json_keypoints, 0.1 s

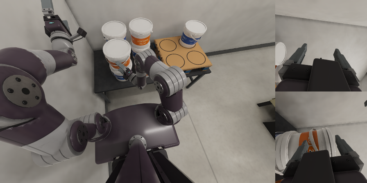R 485 41 318, 76 63 14, -19 1 98, 94. L 527 238 675, 96 10 25, -24 -9 97, 94. Base. Camera 0 -11 898, 39 -8 -92, -19 -98 0
{"right": {"points": [393.9, -35.1, 301.4, 496.0, 40.3, 262.2, 474.4, 41.6, 374.1]}, "left": {"points": [411.4, 226.2, 645.0, 513.3, 232.5, 730.0, 540.7, 243.3, 619.8]}, "base": [0.0, 0.0, 0.000]}

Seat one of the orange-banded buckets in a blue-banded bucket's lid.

{"right": {"points": [404.5, -32.0, 301.7, 506.6, 43.0, 261.9, 485.4, 44.7, 373.9]}, "left": {"points": [411.2, 226.0, 645.1, 513.1, 232.3, 730.1, 540.6, 243.0, 620.0]}, "base": [0.0, 0.1, 0.000]}
